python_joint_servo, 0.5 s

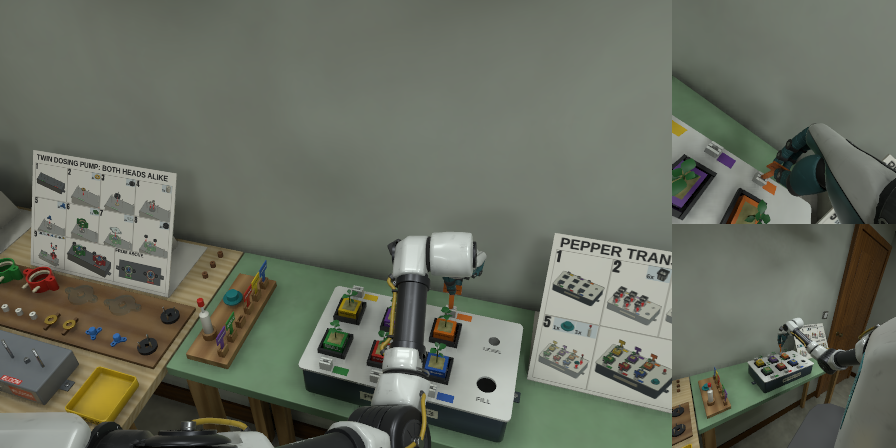R joints 34 38 77 26 -73 9, 565 -537 166, 5 -5 -100, 95 -32 6, 0, tips 15 41 124, 24 53 125, 6 54 125, -10 42 56, -22 42 51. Torso joints 424. Base. Camera -259 -368 997, 78 5 -63, 2 -100 -6
arm.servo_j([0.587, 0.662, 1.341, 0.449, -1.268, 0.154])
arm.gripper.move(0.000)
arm.move_thumb(0.015, 0.041, 0.124)
arm.move_index(0.024, 0.053, 0.125)
arm.move_middle(0.006, 0.054, 0.125)
arm.move_ring(-0.010, 0.042, 0.056)
arm.move_little(-0.022, 0.042, 0.051)
torso.move(0.424)
base.move(0.000, 0.000, 0.000)

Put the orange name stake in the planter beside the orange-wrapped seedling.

arm.servo_j([0.572, 0.655, 1.322, 0.445, -1.236, 0.150])
arm.move_thumb(0.015, 0.047, 0.122)
arm.move_index(0.023, 0.050, 0.124)
arm.move_middle(0.006, 0.051, 0.124)
arm.move_ring(-0.010, 0.043, 0.056)
arm.move_little(-0.022, 0.041, 0.052)
